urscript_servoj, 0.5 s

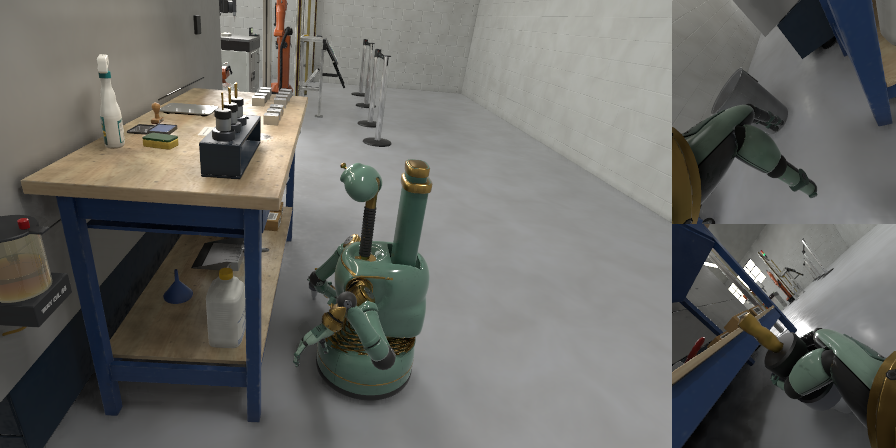R joints 44 2 -23 83 62 92 135, 255 -425 146, 97 -26 0, -26 -97 -1, 0, tips 13 31 101, 20 43 101, 5 41 102. L joints 132 114 105 129 83 114 -146, 225 409 429, 0 0 -100, -87 -50 0, 81, tips 13 10 103, 18 -89 104, 3 -89 105. Torso joints 41. Camera 232 1368 1334, -4 -90 -44, -100 1 8
servoj([0.7733, 0.0302, -0.4084, 1.4520, 1.0893, 1.6091, 2.3523]) # right
rq_move(255) # right
set_thumb([0.013, 0.031, 0.101]) # right
set_index([0.020, 0.043, 0.101]) # right
set_middle([0.005, 0.041, 0.102]) # right
servoj([2.2999, 1.9964, 1.8321, 2.2429, 1.4534, 1.9826, -2.5559]) # left
rq_move(0) # left
set_thumb([0.013, 0.010, 0.103]) # left
set_index([0.018, -0.089, 0.104]) # left
set_middle([0.003, -0.089, 0.105]) # left
set_torso([0.041])

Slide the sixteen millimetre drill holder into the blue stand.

servoj([0.7983, 0.0227, -0.4130, 1.5099, 1.0757, 1.6087, 2.3739]) # right
set_thumb([0.019, 0.051, 0.092]) # right
set_index([0.016, 0.031, 0.096]) # right
set_middle([0.004, 0.038, 0.101]) # right
servoj([2.2999, 1.9989, 1.8308, 2.2434, 1.4528, 1.9807, -2.5571]) # left
